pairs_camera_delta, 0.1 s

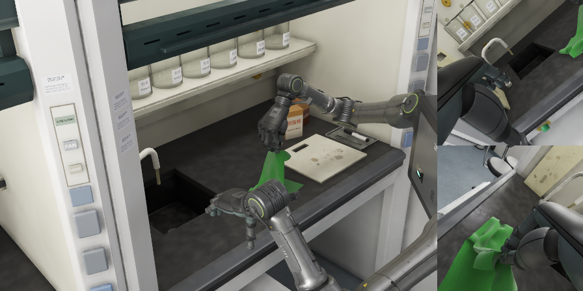R 217 12 1917, 7 87 48, -66 40 -63, 0, tips 18 45 150, 24 60 149, 4 59 149, -15 58 145, -33 60 130. L 48 215 1362, -9 76 64, 51 59 -63, 114, tips 18 13 147, 25 -124 148, 5 -125 149, -15 -125 145, -33 -123 122. Camera 1117, -5 -88 -47

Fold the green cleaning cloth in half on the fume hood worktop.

R: position x=-29 y=-27 z=-45 rotation rx=-2.9 ry=-1.3 rz=+2.1 thumb thumb_x=+1 thumb_y=+19 thumb_z=-6 index index_x=+0 index_y=-6 index_z=-3 middle middle_x=+1 middle_y=-4 middle_z=-2 little little_x=+0 little_y=+1 little_z=-1 | L: position x=+0 y=+0 z=+0 index index_x=+0 index_y=+0 index_z=+0
